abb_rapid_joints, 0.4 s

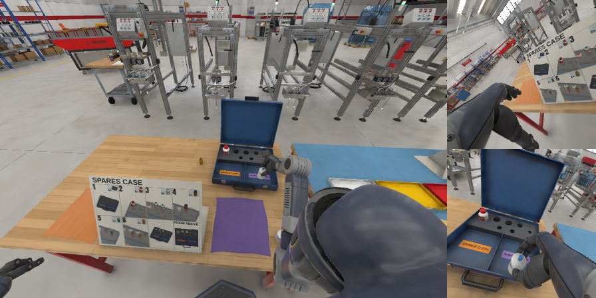R joints 65 12 -22 109 19 -81 15, 426 -432 139, 26 26 -93, 70 -71 0, 28, tips 15 26 124, 24 69 125, 6 68 125, -10 43 56, -22 42 51. L joints 38 5 17 140 40 -105 -30, 338 325 241, 26 0 -97, -97 0 -26, 96, tips 15 12 123, 21 -106 124, 4 -106 125, -13 -107 122, -28 -104 102. Torso joints 635. Base. Head -28 42. Camera 106 -40 704, 66 -35 -67, -47 -88 0
T_ROB_R: MoveAbsJ [65.1,12.0,-22.2,109.3,19.4,-80.6,14.8], vmax, fine, tool0;
T_ROB_R: g_MoveTo 28.1;
T_ROB_R: Set_thumb [15.4,25.6,124.0];
T_ROB_R: Set_index [23.9,69.3,125.1];
T_ROB_R: Set_middle [6.0,68.0,124.9];
T_ROB_R: Set_ring [-10.1,42.7,56.0];
T_ROB_R: Set_little [-21.9,41.9,50.6];
T_ROB_L: MoveAbsJ [37.9,4.8,16.5,140.4,40.1,-104.6,-29.7], vmax, fine, tool0;
T_ROB_L: g_MoveTo 96.0;
T_ROB_L: Set_thumb [15.1,12.0,123.1];
T_ROB_L: Set_index [21.1,-105.7,124.2];
T_ROB_L: Set_middle [4.0,-106.2,125.3];
T_ROB_L: Set_ring [-12.5,-106.9,121.5];
T_ROB_L: Set_little [-28.1,-104.4,102.2];
Set_torso [635.4];
Set_base [0.0,0.0,0.0];
Set_head [-28.1,42.0];

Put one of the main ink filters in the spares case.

T_ROB_R: MoveAbsJ [55.1,21.8,-26.3,98.1,11.4,-74.9,32.2], vmax, fine, tool0;
T_ROB_R: g_MoveTo 13.6;
T_ROB_R: Set_thumb [17.2,45.4,118.3];
T_ROB_R: Set_index [22.5,58.5,122.3];
T_ROB_R: Set_middle [6.3,58.4,121.8];
T_ROB_R: Set_ring [-10.2,42.9,55.7];
T_ROB_R: Set_little [-21.5,41.9,50.6];
Set_base [-0.3,0.0,0.0];
